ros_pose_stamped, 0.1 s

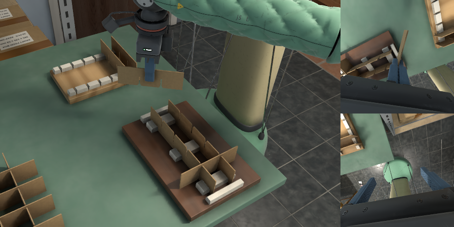R 420 -81 239, 0 0 -100, 0 -100 0, 110. L 557 371 149, 0 0 -100, -58 -82 0, 1. Camera 887 974 696, -39 -60 -70, -87 50 6
right_pose: {position: {x: 0.4196, y: -0.0812, z: 0.2392}, orientation: {x: 1.000, y: 0.000, z: -0.001, w: 0.001}}
right_gripper: {position: 0.1100}
left_pose: {position: {x: 0.5572, y: 0.3713, z: 0.1489}, orientation: {x: 0.953, y: -0.302, z: 0.002, w: 0.000}}
left_gripper: {position: 0.0012}

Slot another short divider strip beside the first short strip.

right_pose: {position: {x: 0.4197, y: -0.0815, z: 0.2392}, orientation: {x: 1.000, y: 0.000, z: -0.001, w: 0.000}}
left_pose: {position: {x: 0.5521, y: 0.4075, z: 0.1494}, orientation: {x: 0.972, y: -0.234, z: 0.002, w: 0.001}}
left_gripper: {position: 0.0002}
